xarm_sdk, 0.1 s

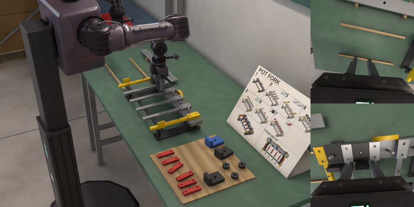R 432 -22 93, 0 0 -100, -10 -100 0, 53. L 404 373 149, 0 0 -100, 1 -100 0, 31. Base. Camera -396 -1476 1084, 40 73 -55, 87 -50 -3
right.set_servo_cartesian([431.9, -21.6, 92.7, -180.0, -0.1, -5.6])
right.set_gripper_position(411)
left.set_servo_cartesian([403.6, 372.8, 149.1, 179.9, 0.2, 0.8])
left.set_gripper_position(236)
base.move(0.0, 0.0, 0.0)

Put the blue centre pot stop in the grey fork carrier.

right.set_servo_cartesian([432.4, -21.4, 99.5, -180.0, -0.1, -5.6])
left.set_servo_cartesian([403.7, 372.7, 149.2, 180.0, 0.1, 0.8])
base.move(-0.1, -0.1, 0.0)
